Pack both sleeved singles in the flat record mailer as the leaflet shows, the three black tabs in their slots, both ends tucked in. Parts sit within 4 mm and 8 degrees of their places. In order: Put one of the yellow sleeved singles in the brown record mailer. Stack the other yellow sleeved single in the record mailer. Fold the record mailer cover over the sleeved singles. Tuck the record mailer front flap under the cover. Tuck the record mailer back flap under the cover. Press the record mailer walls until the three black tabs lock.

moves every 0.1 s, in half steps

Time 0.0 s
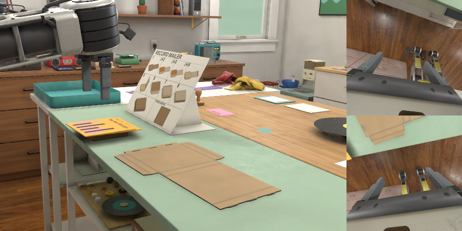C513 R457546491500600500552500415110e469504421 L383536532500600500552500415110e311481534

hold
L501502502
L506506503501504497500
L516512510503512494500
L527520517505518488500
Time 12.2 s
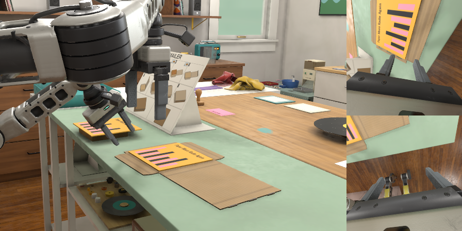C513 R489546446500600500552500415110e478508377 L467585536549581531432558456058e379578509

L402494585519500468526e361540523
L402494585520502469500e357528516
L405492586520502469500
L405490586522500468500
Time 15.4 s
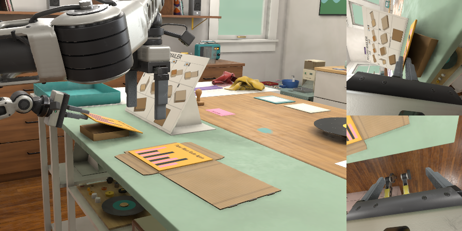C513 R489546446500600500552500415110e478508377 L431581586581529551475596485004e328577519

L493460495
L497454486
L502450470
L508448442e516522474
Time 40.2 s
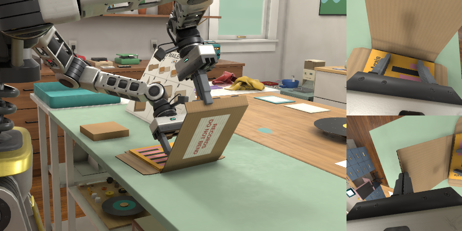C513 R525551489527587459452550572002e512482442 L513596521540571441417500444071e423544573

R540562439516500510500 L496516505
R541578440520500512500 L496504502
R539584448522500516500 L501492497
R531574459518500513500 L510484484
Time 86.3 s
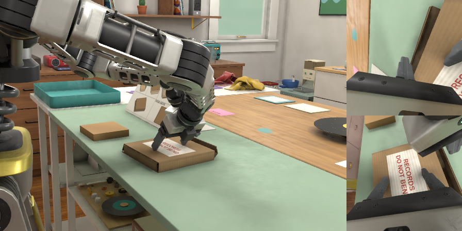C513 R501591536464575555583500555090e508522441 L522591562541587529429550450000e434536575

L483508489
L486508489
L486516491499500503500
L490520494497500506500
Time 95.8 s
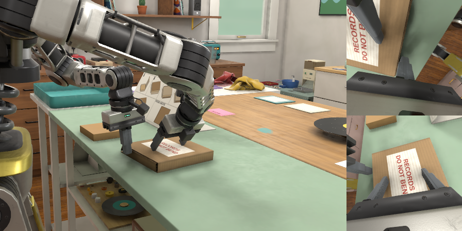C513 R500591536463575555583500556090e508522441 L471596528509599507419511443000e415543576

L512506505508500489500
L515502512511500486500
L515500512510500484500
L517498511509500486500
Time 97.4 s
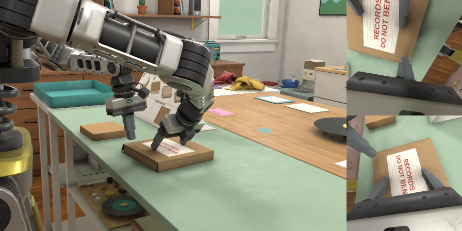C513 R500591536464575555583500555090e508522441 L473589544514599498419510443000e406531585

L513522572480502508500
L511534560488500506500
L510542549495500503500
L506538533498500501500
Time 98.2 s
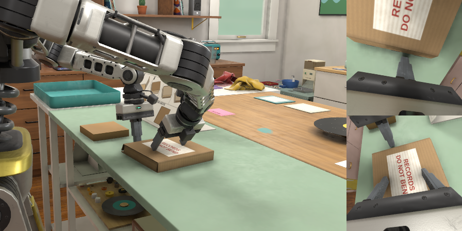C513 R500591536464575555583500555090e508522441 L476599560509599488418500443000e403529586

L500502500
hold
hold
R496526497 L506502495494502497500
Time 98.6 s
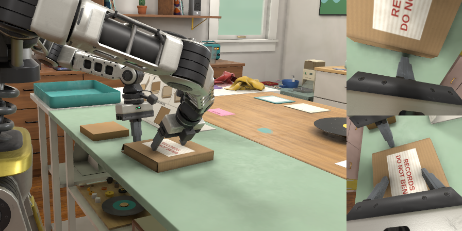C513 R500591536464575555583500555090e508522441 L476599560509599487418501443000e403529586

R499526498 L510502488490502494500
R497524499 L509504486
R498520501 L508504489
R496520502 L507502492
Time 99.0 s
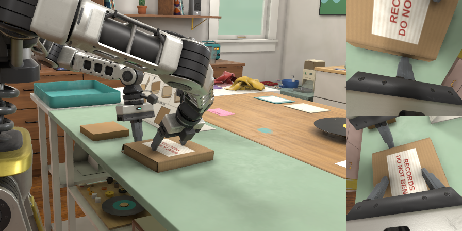C513 R500591536464576555583500555090e508521441 L477599558512598484418500443000e403530586

R496518505 L510502488
L511502486
L511502483
R497520506 L510504481
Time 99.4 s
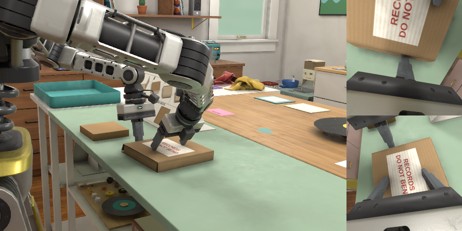C513 R500591536464576554583500555090e508521442 L478598557511598485418501443000e404530586

L511504478
L511506478
R494522505 L510508477
hold
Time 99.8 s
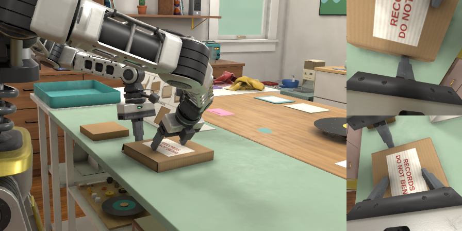C513 R500591537464576554583500555090e508521442 L478597557511598486418501443000e405530586

L511510478
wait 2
R493520504 L512506480
R491518500 L511502483
L510500484
L508500485
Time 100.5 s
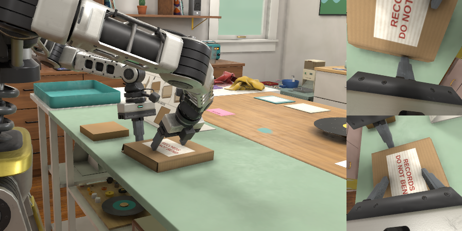C513 R500591537464576554584500555090e509521441 L478597557511598486418501443000e405530586

R491516500
L509502486
L508502485
L510504484
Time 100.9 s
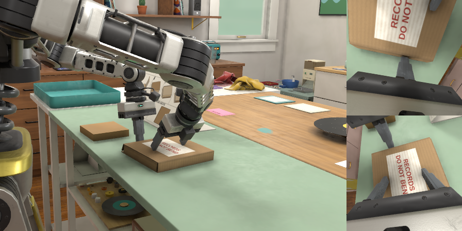C513 R500591537464576554584500555090e509521441 L478596557511598485418501443000e405530586

R493516499
L508508485
L508510485
R491518500 L508512485
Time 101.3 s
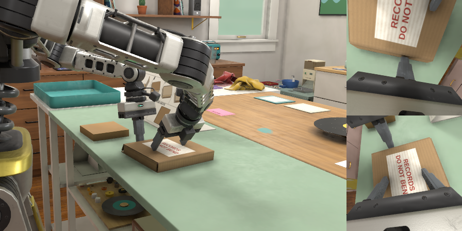C513 R500591536465576554584500555090e509521441 L478596556511598485418501443000e405530586

hold
L507510483
L507510483
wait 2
R493518499 L503510489
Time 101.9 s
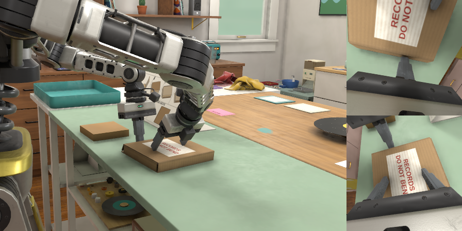C513 R500591536465576554584500555090e509521441 L478597557511598486418501443000e405530586

L498510496498502501500
R495520498 L495512503502502504500
L494514505505500504500
R495520496 L497512506506500503500
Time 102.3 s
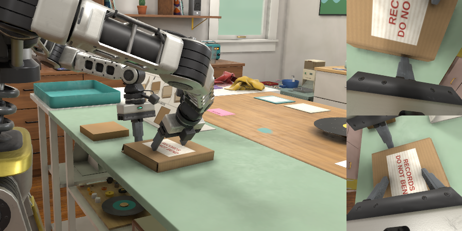C513 R500591536464576555584500555090e509521441 L477598557509599487417500444000e405530586

L498508505506500503500
R495520498 L503504501504500503500
R493518499 L504502495
R491518500 L508502494
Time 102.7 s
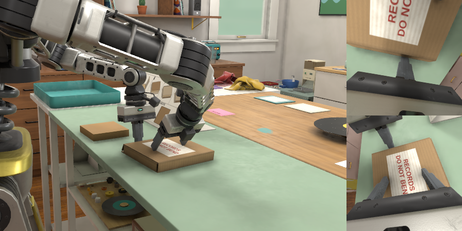C513 R500591536464576555584500555090e509521441 L477599557507599491417500444000e406531585

R492518502 L509502491
L510500488
R490516503 L510500488e509498500
hold
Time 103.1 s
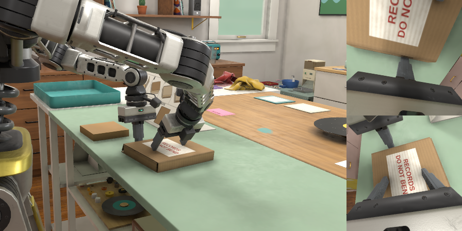C513 R500591536464576554584500555090e509521441 L478599557506599491418500443000e407531585

L509500491
hold
hold
hold
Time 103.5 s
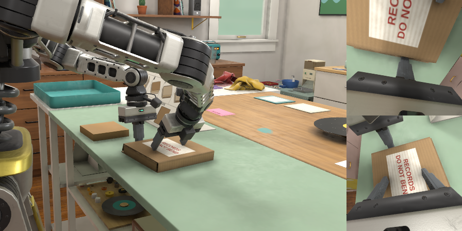C513 R500591536465576554584500555090e509521441 L478599557506599491418500443000e408531585

R491518505
R492520506
R492522506 L505498497
R493526504 L504492503
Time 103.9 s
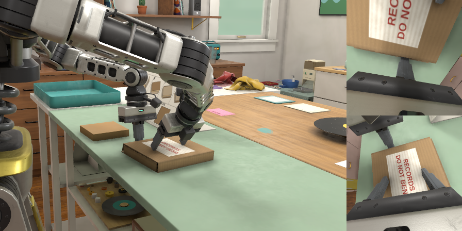C513 R500591537464576554584500555090e508521442 L478599557506599491418500443000e408531585

R494530501 L510472506498500501500
R496532500 L521452510497500504500
R496534500 L546450515497500511500
L571462515497502515500
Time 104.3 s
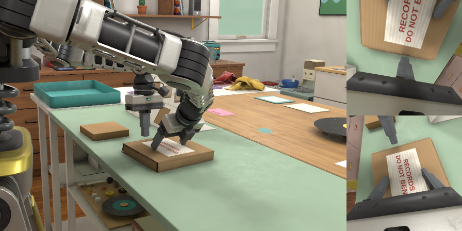C513 R500591537464575555584500555090e508521442 L484590559502599490418496443000e412529585

L593482515497502520500
L599498516497502524500
L595508518496500522500
L591512518498500519500
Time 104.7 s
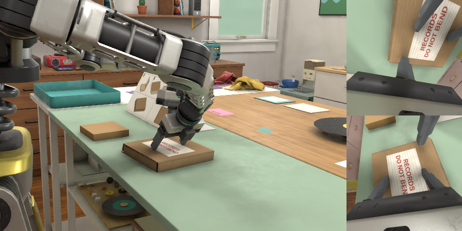C513 R500591537464575555584500555090e508521441 L504589562486598487419481445000e437531576

L580520515500500513500
L571528511500502509500
L556532512
L540530511
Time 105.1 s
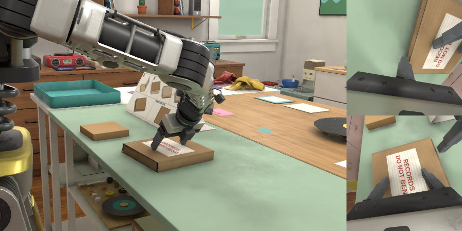C513 R500591537464575555584500555090e508521441 L517593563480597486420475446000e457527562

L516524505499500503500
L495512494497500506500
L486506489494500510500
L484506490494500510500
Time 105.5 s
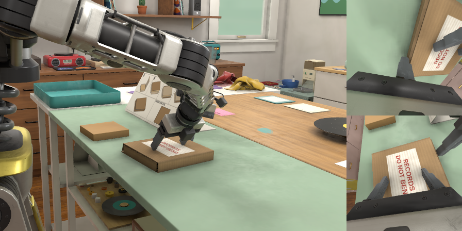C513 R500591537464575555584500555090e508521441 L516595562475595483421470446000e462526557

L486510489496500509500
L484514490497500506500
L486520491
L486524491497500504500
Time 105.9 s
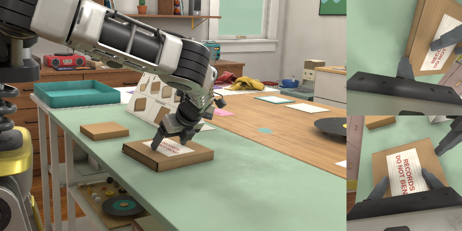C513 R500591537464575555584500555090e508521441 L515595561474595482422468446000e461526557

L486526491
L486526491
L485524492
hold
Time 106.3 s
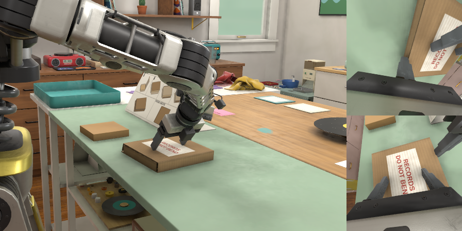C513 R500591537464575555584500555090e508521441 L515596561474595482422468446000e460527557

hold
L488522495
L496518502497500504500
L506516511501500502500
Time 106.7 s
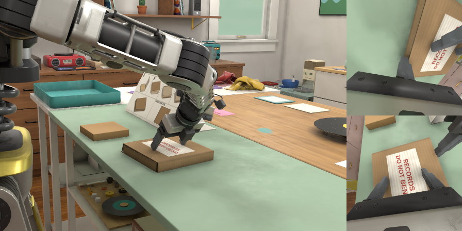C513 R500591537464575555584500555090e508521441 L515596561473595481422468446000e461526556

L514514513502500499500
L516510514503500496500
L511506508
L501508502498500501500
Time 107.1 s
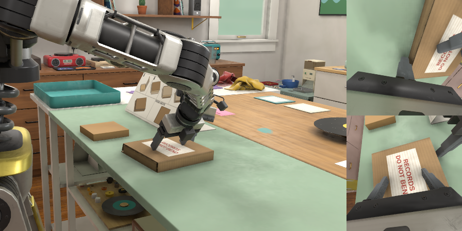C513 R500591537464575555584500555090e508521441 L517598563475595483422470446000e465524552

L491508496496500505500
L486506491497500506500
L486508494498500505500
L485508492
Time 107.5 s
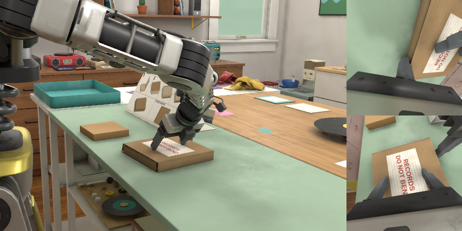C513 R500591537464575555584500555090e508521441 L515598561473594482422467446000e464525553

L486510491498500505500
L486512491497500506500
L487512493
L487512493
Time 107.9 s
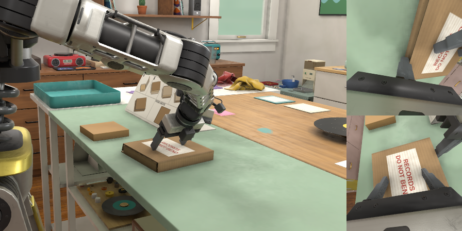C513 R500591537464575555583500555090e508521441 L514598561472594481423467446000e462527555

hold
hold
L496508500498500501500
L503504505501500497500
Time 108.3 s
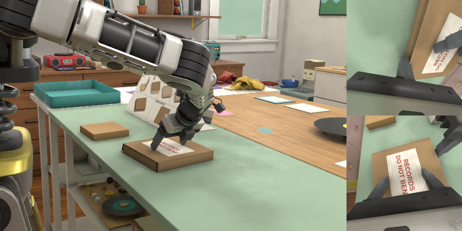C513 R500591537464575555583500555090e508521441 L514598561473595482422468446000e462527555

L510502511505500493500
L514500513508500489500
L513494511511500486500
L512488510511500483500
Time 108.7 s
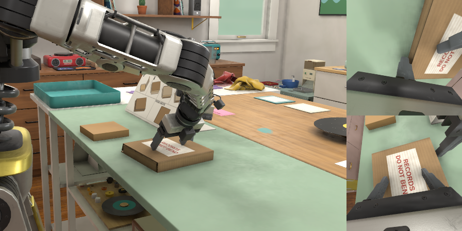C513 R500591537464575555583500555090e508522441 L516597563481597487420477444000e457529560

L508492507507500487500
hold
hold
hold
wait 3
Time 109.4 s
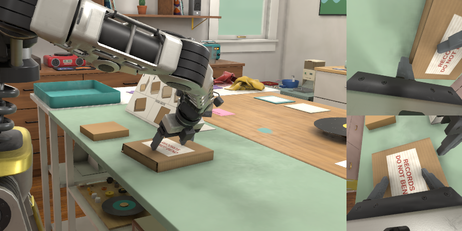C513 R500591537464575555583500555090e508522442 L517596563486599490419483444000e454530563

hold
L493482495502500499500e482494523
L479462486504500495500
L458466472505500493500
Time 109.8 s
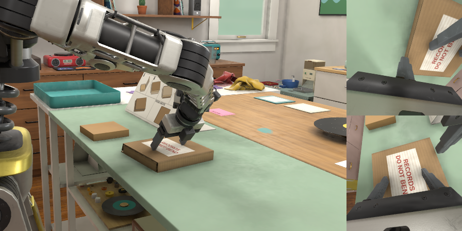C513 R500591537464575555583500555090e508522441 L514590561489599493419487443000e450529568

L439482457506500490500
L426494444508500489500
L418500437507500487500
L412504431507500487500
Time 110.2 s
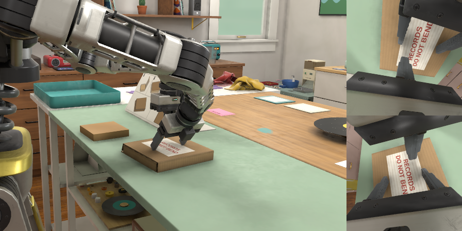C513 R500591537464575555583500555090e508522442 L498588548498600499418498443000e435533576

L409504430507500487500
L413510432508500489500
L419518439506498490500
L430524448505498493500
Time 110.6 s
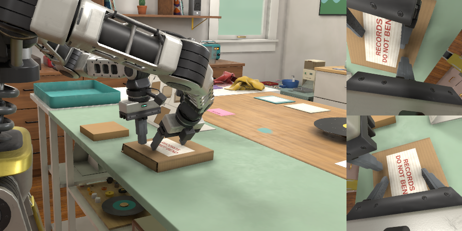C513 R500591537464575555583500555090e508522442 L482590535507600505418508443000e422537579

L439530460503500496500
L456532471
L472528481500500500500
L481530485502502499500
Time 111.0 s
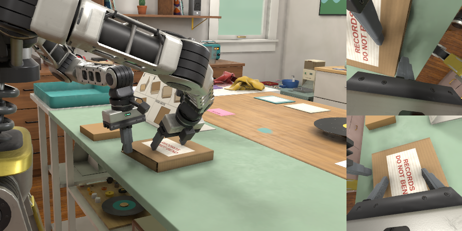C513 R500591537464575555583500555090e508522442 L471596528509599507419512443000e417540578

L504518500504500491500
L518502509509500486500
L518500513511500486500
L516500510511500486500
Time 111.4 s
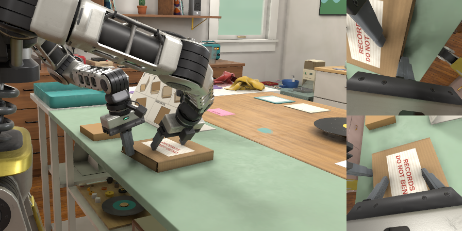C513 R500591537464575555583500555090e508522442 L474596529519597514420524444000e417542577

L514502511509500486500
L514500511508500489500
L514500511504500491500
L507498505501500497500
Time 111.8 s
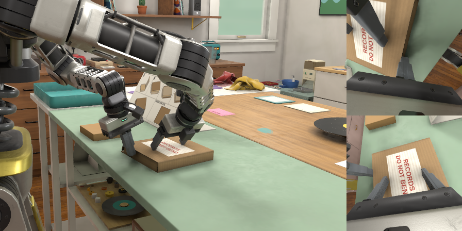C513 R500591537464575555583500555090e508522442 L475596530525595518422531446000e416542577

L499496498495500507500
L494480501492500511500
L488462511493500508500
L496462545487500509500
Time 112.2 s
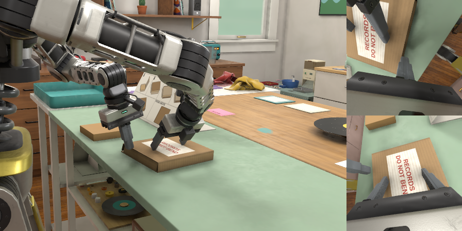C513 R500591537464575555583500555090e508522442 L472591531520597513420524445000e416540578

L508478581478502514500
L518496599472502515500
L517508593472502515500
L514524579479500511500
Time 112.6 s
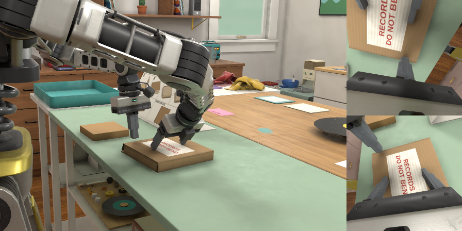C513 R500591537464575555583500555090e508522442 L475590550509599494418505443000e408528587

L513538568488500506500
L509544552
L506540533499500503500
L502528517
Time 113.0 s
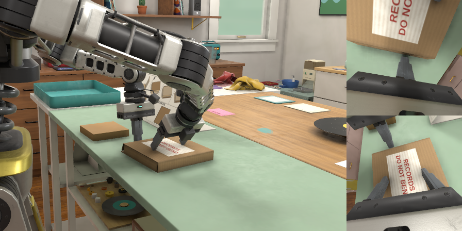C513 R500591537464575555583500555090e508522442 L477598559507599491418500443000e406527587

L502512508500500500500
hold
hold
R496530497 L506504499
